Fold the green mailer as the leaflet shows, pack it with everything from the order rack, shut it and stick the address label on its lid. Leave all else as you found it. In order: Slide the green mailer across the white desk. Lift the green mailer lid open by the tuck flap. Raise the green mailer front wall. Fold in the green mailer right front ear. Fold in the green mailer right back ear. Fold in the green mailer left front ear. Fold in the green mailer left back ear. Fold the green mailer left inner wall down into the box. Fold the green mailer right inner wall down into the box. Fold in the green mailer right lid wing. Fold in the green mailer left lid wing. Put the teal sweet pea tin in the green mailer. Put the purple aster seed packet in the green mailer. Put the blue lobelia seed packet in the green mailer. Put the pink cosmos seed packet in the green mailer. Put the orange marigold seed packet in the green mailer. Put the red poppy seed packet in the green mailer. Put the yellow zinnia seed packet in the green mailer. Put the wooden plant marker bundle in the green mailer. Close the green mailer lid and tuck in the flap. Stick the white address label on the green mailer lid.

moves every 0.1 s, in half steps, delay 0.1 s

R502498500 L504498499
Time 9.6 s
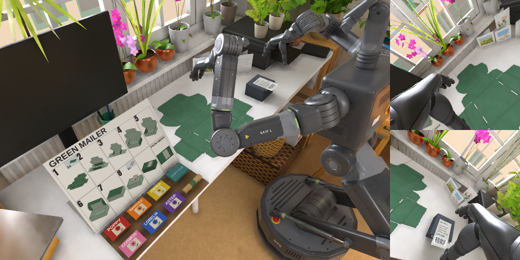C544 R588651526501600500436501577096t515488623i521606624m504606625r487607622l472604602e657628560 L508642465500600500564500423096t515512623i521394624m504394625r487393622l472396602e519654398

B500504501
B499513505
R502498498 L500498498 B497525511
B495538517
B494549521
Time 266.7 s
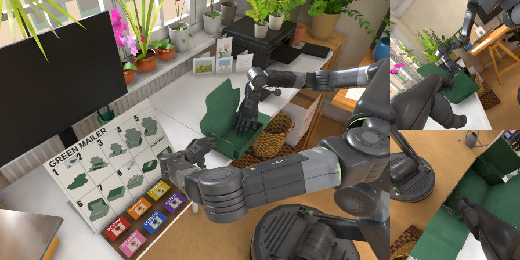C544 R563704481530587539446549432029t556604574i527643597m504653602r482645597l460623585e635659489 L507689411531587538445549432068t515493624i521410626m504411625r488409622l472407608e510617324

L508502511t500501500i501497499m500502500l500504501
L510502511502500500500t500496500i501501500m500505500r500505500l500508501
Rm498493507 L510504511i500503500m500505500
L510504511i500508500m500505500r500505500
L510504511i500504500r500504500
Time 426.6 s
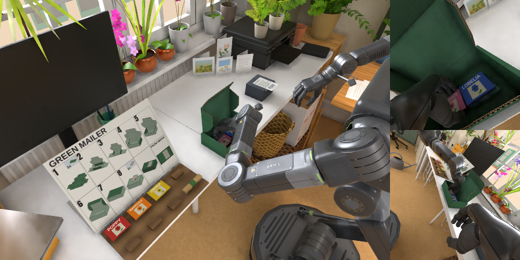C544 R614679476484599498403484485031t515524624i521570626m504570625r487571622l472572609e717606489 L528709454500600500574501433046t514484624i521424625m504423625r487425621l472427609e525661361

L500504498
Lt502485498
hold
hold
hold
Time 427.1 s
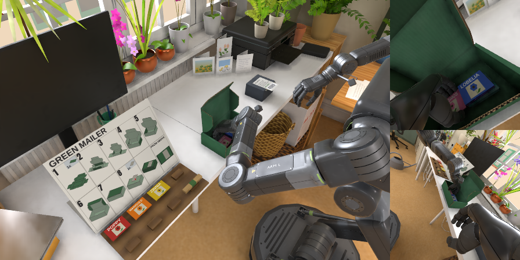C544 R615680476484599497403484485031t515524624i521570626m504570625r487571622l472572609e717606489 L528710454499600500574501433046t515485624i521424625m504423625r487426621l472427609e526662361

L497500496
L497500494
hold
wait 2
Lt501488499i500506500m500504499r500501500
Lt500496500i500502500m500501500
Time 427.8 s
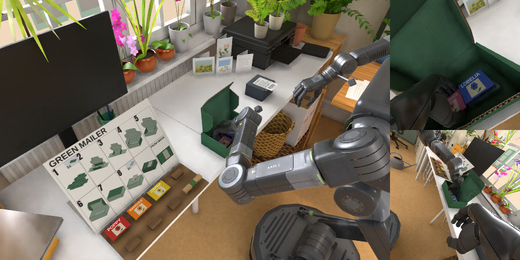C544 R615680476484599497403484485031t515524624i521570626m504570625r487571622l472572609e717606489 L528711454499600501574501433046t515485624i521424625m504423625r487426621l472427609e526662360

Lt500501500i500499500m500499500r500499500l500499500
Lt500501500m500499500r500498500l500498500
Lt500502500i500498500m500498500r500497500l500497500
Lt500502500i500498500m500497500r500497500l500497500
Lt500504500i500496500m500495500r500494500l500494500
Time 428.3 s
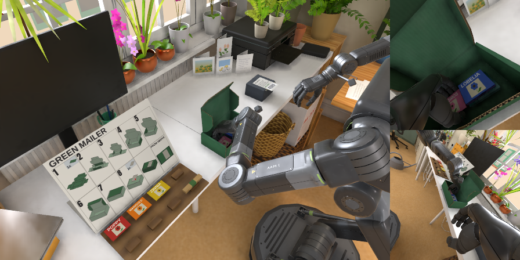C544 R615680476484599497403484485031t515524624i521570626m504570625r487571622l472572609e717606489 L528711454499600500574501433052t515487624i521421625m504420626r487423621l472424609e526662360

Lt500503500r500494500l500490500
Lt500501500r500495500
hold
Lt500502500i500497500m500498500r500497500l500497500
L500496498r500497500
L500490498
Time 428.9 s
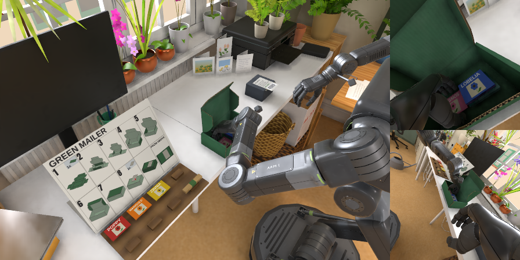C544 R614680476484599497403484485031t515524624i521570626m504570625r487571622l472572609e717606489 L528710454499600500574501433061t515491624i521416625m503415626r487415621l472412609e526662360

L498476498
L498460498
L499436494
L506420487t500501500i500499500m501499500r500499500l501499500e480470501
L520418464
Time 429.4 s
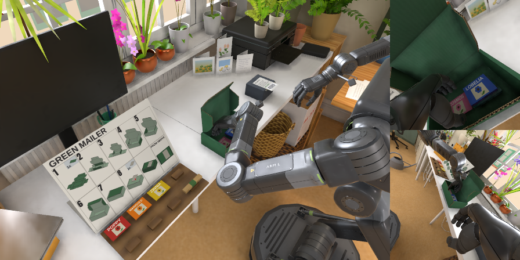C544 R614680476484599497403484485031t515524624i521570626m504570625r487571622l472572609e717606489 L528702453499600501574501433062t515492624i521415625m503415626r487414621l472412609e524660360

L533430440t500501500i500499500m500499500
L519456416i500499500
L488474405500498498500
L457492402e479476396
L441498402500496498500
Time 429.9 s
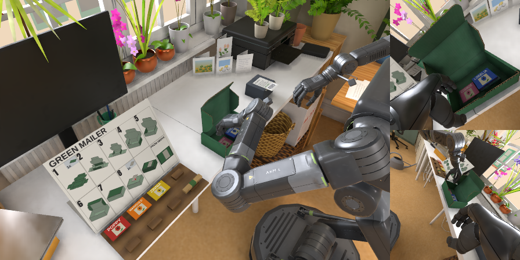C544 R615680476484599497403483485031t515524624i521570626m504570625r487571622l472572609e717606489 L530689437500600501575501433064t515493624i521414625m504414626r487413621l473411609e520656350

L428500409
L425500413
L418500420
L414502423
L408504432
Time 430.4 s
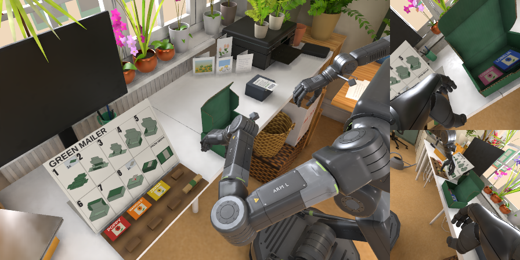C544 R614679476484599498403483485031t515524624i521570626m504570625r487571622l472572609e717605489 L511690415500600501575501434064t515493624i521414625m504414626r487413621l473411609e518645320

L403506439e506452436
L400508448
L397508452
L397510454
L395512455
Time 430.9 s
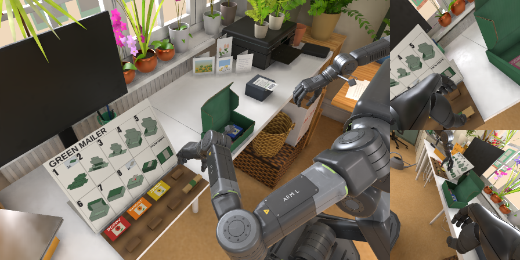C544 R614679476484599498403484485031t515524624i521570626m504570625r487571622l472572609e717606489 L488692402500600501575500434064t515493624i521414625m504414626r487413621l473411609e519636308

L397514454
L399518456
L404526459
L418536467
L443546477
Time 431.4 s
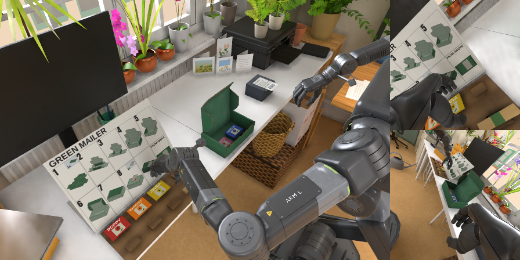C544 R614679476484599498403484485031t515524624i521570626m504570625r487571622l472572609e717606489 L467696392501600501575500434064t515493624i521414625m504414626r487413621l473411609e520634306

L471554486
L491552495
L498542500e500512510
L500524502
hold
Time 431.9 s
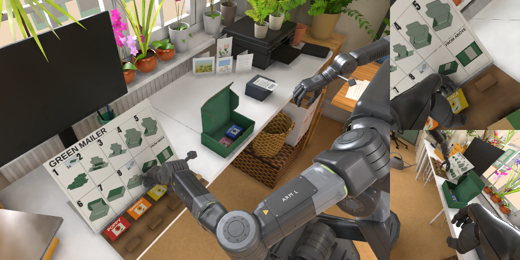C544 R614679476484599498403484485031t515524624i521570626m504570625r487571622l472572609e717606489 L461708390500600501575500434064t515493624i521414625m504414626r487413621l473411609e519639309

hold
hold
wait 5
L500496502498498500500t500495500i500505500m500505500r500505500l500503500
L501494504
Li500505500m500505500r500505500l500503500
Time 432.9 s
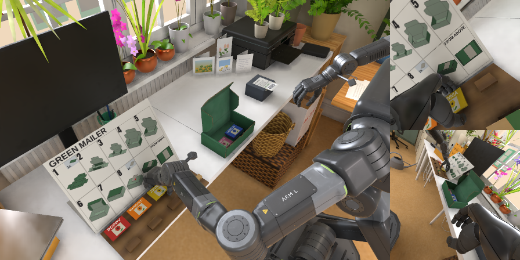C544 R614679476484599498403484485031t515524624i521570626m504570625r487571622l472572609e717606489 L461708390500600500576500435057t515489625i521417625m504418626r487417621l473414610e519639310

Lt500496500i500505500m500505500r500505500l499503500
L500498500500500498500t500496500i500505500m500505500r500505500l500504500
Lt500496500i500505500m500506500r500505500
Lt500501500i500505500m500501500r500505500l500503500
Lt500498500i500501500m500501500r500505500l500506500
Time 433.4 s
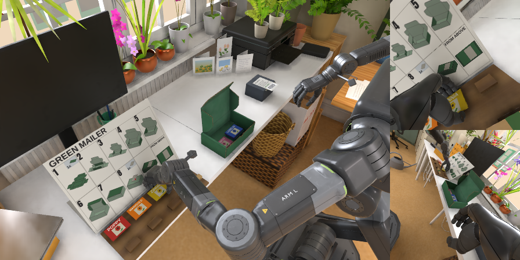C544 R614679476484599498403484485031t515524624i521570626m504570625r487571622l472572609e717606489 L461707391501600500576499435049t515487625i521423625m504423626r487424621l473419610e519639310

Lt500491499i500502500m500502499l500507500
L500488500t501484498i500504499m500504499r500501500
L500468500500502502500t500484498i500506499r500501500
L507444503t500484498i500509499m500506499r500502500l500502500
L522428509l500502500
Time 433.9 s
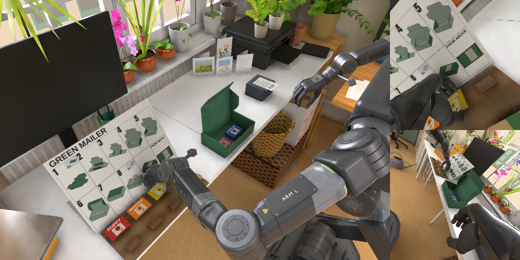C544 R614679476484599498403484485031t515524624i521570626m504570625r487571622l472572609e717606489 L461704390500600500576500435047t516485624i521423625m504423626r487426622l473426610e519638310

L546428519
L570440531r500502500
L592462540
L601474546
L603484546t500491498i500506499m500506499r500502499l500505500
